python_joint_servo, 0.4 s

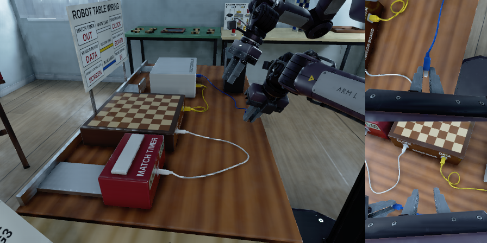R joints -1 41 -15 128 -71 -53 85, 413 -160 947, 45 21 -87, 42 -91 0, 30. L joints 15 26 -66 110 -26 -63 16, 341 -63 852, 34 -33 -88, -94 -19 -29, 12. Torso joints 821. Base. Camera 459 613 1216, 12 -86 -50, -99 -14 -1
right.servo_j([-0.024, 0.710, -0.257, 2.229, -1.242, -0.924, 1.483])
right.gripper.move(0.030)
left.servo_j([0.260, 0.456, -1.146, 1.923, -0.451, -1.097, 0.277])
left.gripper.move(0.012)
torso.move(0.821)
base.move(0.000, 0.000, 0.000)

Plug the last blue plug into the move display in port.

right.servo_j([-0.028, 0.711, -0.257, 2.228, -1.234, -0.925, 1.475])
left.servo_j([0.445, 0.573, -1.418, 1.952, -0.096, -0.890, 0.048])
left.gripper.move(0.000)
torso.move(0.822)
